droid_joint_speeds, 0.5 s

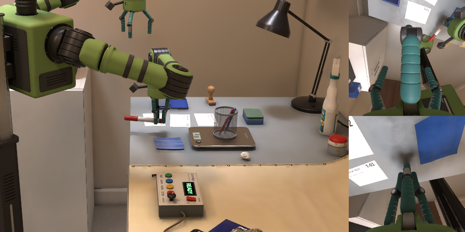R joints 60 54 -72 114 -108 91 -93, 420 -220 59, 0 0 -100, -48 -88 0, 20. L joints 102 3 -74 68 95 -110 67, 493 -25 321, 0 0 -100, 0 -100 0, 102. Torso joints 705. Camera -995 -1511 825, 71 61 -36, 66 -75 2

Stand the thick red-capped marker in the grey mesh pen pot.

[0.21, 0.03, -0.01, 0.06, -0.16, 0.23, -0.05, 0.99, 0.00, 0.00, 0.00, 0.00, 0.00, 0.00, 0.00, 0.00, 0.000]
